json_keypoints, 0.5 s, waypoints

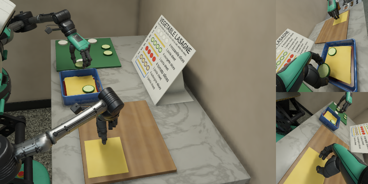R 463 -338 67, -2 -17 -99, 8 98 -17, 27, tips 15 25 125, 24 68 125, 6 68 125, -10 41 66, -21 39 60. L 451 127 108, 1 0 -100, -65 76 -1, 48, tips 15 -15 124, 24 -77 125, 6 -79 125, -9 -41 61, -21 -40 55. Base. Camera 317 -1045 771, 28 77 -57, 95 -30 6
{"right": {"points": [464.5, -317.5, 185.7, 460.6, -361.2, 71.5, 464.5, -314.6, 63.4], "thumb": [15.1, 25.5, 124.6], "index": [23.6, 67.9, 125.4], "middle": [6.3, 68.0, 125.4], "ring": [-9.9, 40.7, 65.7], "little": [-21.3, 39.4, 59.7]}, "left": {"points": [449.7, 127.0, 228.2, 428.6, 152.5, 108.0, 472.8, 100.7, 108.5], "thumb": [15.0, -15.1, 124.2], "index": [23.6, -77.3, 125.5], "middle": [6.2, -78.8, 125.1], "ring": [-9.5, -41.1, 60.6], "little": [-21.2, -40.2, 54.7]}, "base": [0.0, 0.0, 0.000]}

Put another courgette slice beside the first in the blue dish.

{"right": {"points": [463.7, -316.8, 186.0, 459.9, -360.3, 71.8, 463.8, -314.1, 63.7], "thumb": [15.3, 25.6, 124.7], "index": [24.1, 67.7, 125.4], "middle": [6.0, 67.7, 125.4], "ring": [-9.9, 40.7, 65.5], "little": [-21.1, 39.4, 59.3]}, "left": {"points": [412.5, 93.4, 180.2, 395.4, 113.2, 60.1, 429.6, 72.1, 60.4], "thumb": [15.2, -19.1, 124.3], "index": [23.5, -75.2, 125.3], "middle": [6.2, -76.8, 125.5], "ring": [-9.6, -40.8, 60.9], "little": [-20.7, -39.1, 55.8]}, "base": [0.2, -0.4, 0.000]}
